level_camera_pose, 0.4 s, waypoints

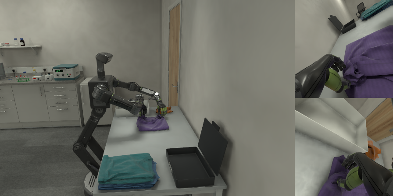R -80 792 1948, 1 98 -22, 24 21 95, 40, tips 15 19 124, 21 74 125, 4 74 125, -12 75 122, -28 77 109. L 126 792 1953, 1 97 -23, -44 21 87, 40, tips 15 -19 124, 21 -75 125, 4 -74 125, -13 -75 121, -27 -77 109. Base. Camera 852, -1 30 95, 100 2 0
R480698737501598478524521595040t500500500i500500500m500500500r500500500l500500500 L532698738501597477456521587040t500500500i500500500m500500500r500500500l500500500 B500500500

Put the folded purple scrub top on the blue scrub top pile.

R480682737500600500523500597040t500499500m500501500l501500501 L531682738500600500455500589041
